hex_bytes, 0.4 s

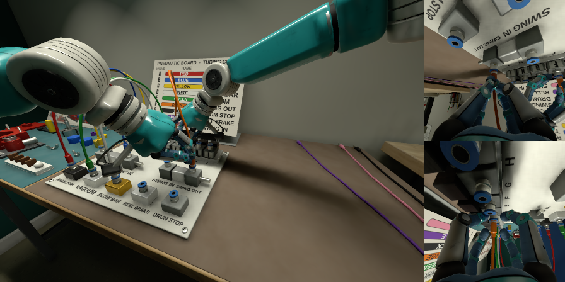R -100 176 415, -57 76 29, -80 -45 -39, 32, tips 0 -23 124, 23 0 123, 0 23 123, -23 0 123. L -56 162 269, 53 75 40, -85 46 25, 0, tips 0 1 124, 7 0 128, 0 -9 125, -8 0 126. Base. Head 0 25. Camera 250, 0 42 91, 100 0 0

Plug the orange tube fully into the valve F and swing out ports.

800800800800800800C018008008008008008008008008008008008007B47C179F800800800FFF800800800800800800800800800800800800800800800800800
